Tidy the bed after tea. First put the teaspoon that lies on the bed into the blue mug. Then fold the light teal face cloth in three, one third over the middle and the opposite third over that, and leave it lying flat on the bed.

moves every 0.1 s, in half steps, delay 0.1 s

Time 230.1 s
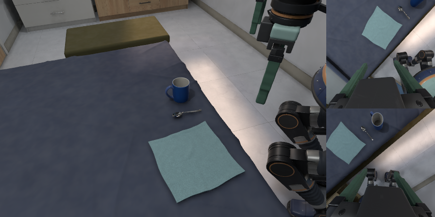C543 R572574429500600501548499588080e622534476 L550569343499600500548500588080e598521291

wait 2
L495504495502498500500
L488508489504496501500
L479514483507494504500
L472520480509490504500
L466528476511488504500
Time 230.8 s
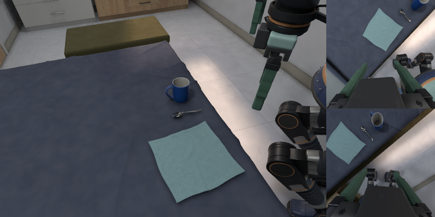C543 R572574429500600501548500588080e622534476 L546572340498600504545497589080e598524289

L460538475515488505500
L458548477515488505500e489572473
L453558480515488505500e484578478
L451568490516488503500e479584485
L450578504514490503500e473590494
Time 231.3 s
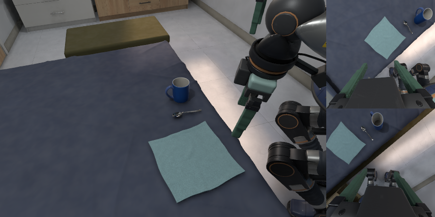C543 R572573429500600501548500588080e622534476 L535584334492598518534486593080e596541283

L449586520512494503500e464592507
L449588536512498503500e462594516
L451588555509502504500e457586528
L455582576507506506500e452578543
L457574597505510507500e447572556
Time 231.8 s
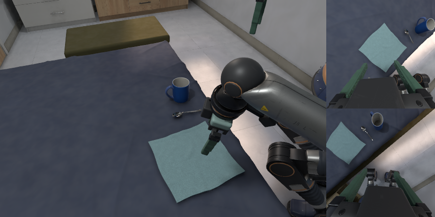C543 R572574429500600501548499588080e622534476 L521607343490595529533476591080e586566285

L462566609502512509500e447564566
L467552618499516512500e448550573
L474540623497518514500e451536577
L480526624496520518500e454526580
L484514621496520520500e459514579
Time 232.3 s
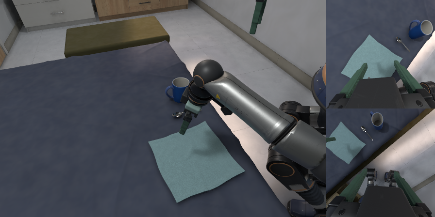C543 R572573429500600501548499588080e622534476 L512622374485594531547479586080e571581304

L488504614496520520500e466508574
L492498605496520520500e470502571
L496492593496518520500e476498564
L497488579496514518500e482496555
L499488563497512516500e486492544
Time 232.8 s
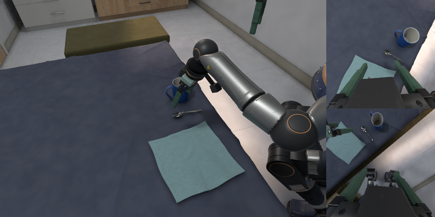C543 R572574429500600501548499588080e622534476 L509622402475592530564493576080e562583325

L501492545497510512500e491494531
L500494529498506508500e494494519
L501498513
hold
hold
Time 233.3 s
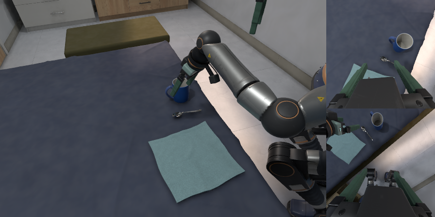C543 R572574430500600501548499588080e622534476 L509621411469591529569500572080e559582332

R502500502 L500500502500500500460
R514502513e512492519 L504502517500500500460
R527504528e529480537 L511506535500500500460
R543504546e546472555 L518512557500500500461
R557506557e555482567 L525516575
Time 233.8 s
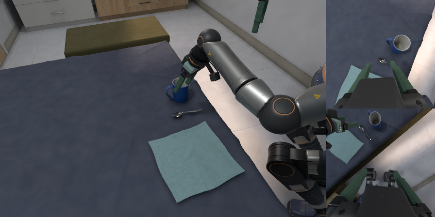C543 R576574434500600501548499588080e625532480 L510622416469591529569500572053e559582335

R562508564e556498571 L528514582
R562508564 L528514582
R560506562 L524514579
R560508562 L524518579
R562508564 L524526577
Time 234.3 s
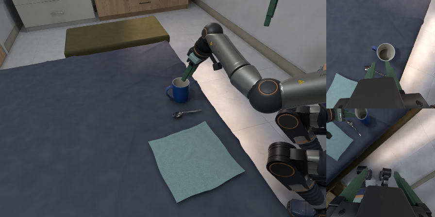C543 R591576449500600500548500588080e640532499 L516626436470591529569500572028e559584353

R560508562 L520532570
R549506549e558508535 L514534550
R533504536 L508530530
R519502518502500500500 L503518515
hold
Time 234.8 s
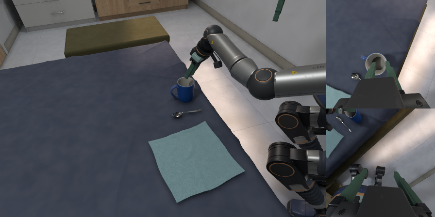C543 R605578463500600500548500588080e656535510 L521634452470591529569500572028e563586368

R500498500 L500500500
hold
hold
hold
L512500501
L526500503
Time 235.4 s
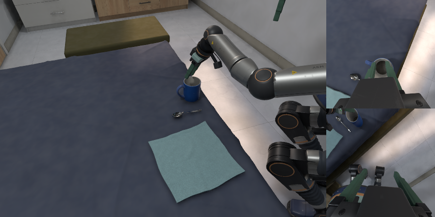C543 R605578464499600501548500588080e657535511 L521635453470591529569500572028e563586369

L541500507
L549500508
L544500505
L534500503
L516500501
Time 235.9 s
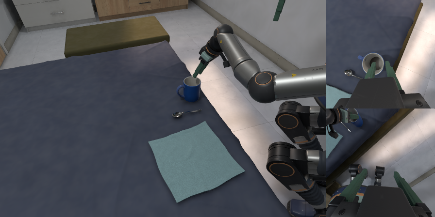C543 R605578464499600501548500588080e657535511 L530634454470591529569500572028e564589368

hold
hold
L497508503
L494518507
L492530509
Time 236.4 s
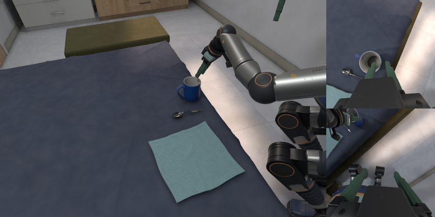C543 R605578464499600501548500588080e657535511 L533635455470591529569500572028e564589368

L488538510
L487538512
L489534512
L490528508
L494520507
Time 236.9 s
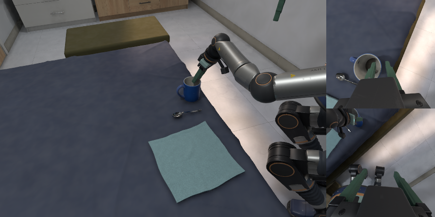C543 R605578464499600501548500588080e657535511 L530645458470591529569500572028e567592372

L497510503
hold
hold
L500500500500500502472
hold
hold
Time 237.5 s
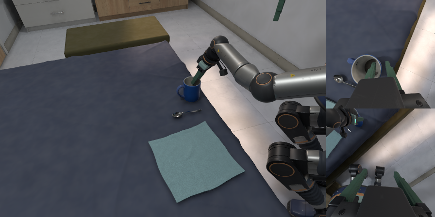C543 R605578464499600501548500588080e657535511 L529647458470591529569500572028e568592373

hold
hold
hold
hold
hold
L500486500e493488496
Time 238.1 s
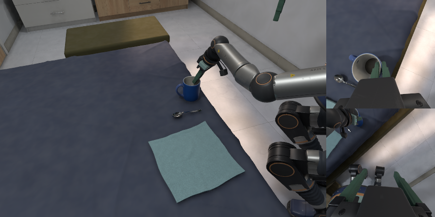C543 R605578464499600501548500588080e657535511 L529647458469591529569501572007e568592373

L498472498
L486458489500496500500
L473454474500492500500
L456468456500488502500
L443486443500484502500
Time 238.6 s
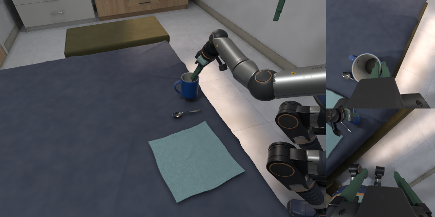C543 R605578464500600501548500588080e657535511 L526640456469591528567500574007e565589371

L438496436500480500500
L438498436500480500500
L436498435500480502500
L438500436500480502500
L440500436500482502500
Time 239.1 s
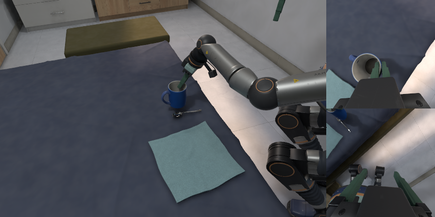C543 R605578464500600501548500588080e657535511 L510638438464591523553500585007e562588361

L444502439498482502500e491488476
L457512454498486502500
L471522471500492500500
L489528485500496500500
L497524495
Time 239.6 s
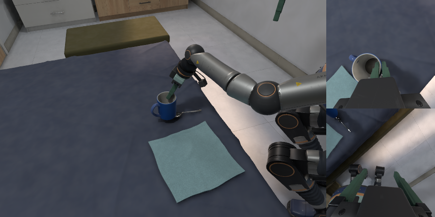C543 R605578464500600501548500588080e657535511 L497641425462591517541500591007e561587356

L500520500
L500514500
L504512501
hold
hold
